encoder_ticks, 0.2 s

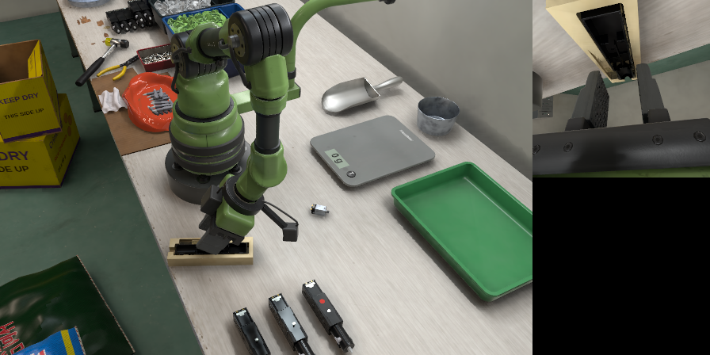R joints -3 55 128 -75 36 -4, 198 -73 52, -23 -48 -85, 91 -42 0, 32. Camera 755 -231 696, -67 32 -67, 43 90 -1
2015,2670,3507,1190,2453,2000,32

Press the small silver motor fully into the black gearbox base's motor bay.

2002,2593,3551,1383,2331,1943,34
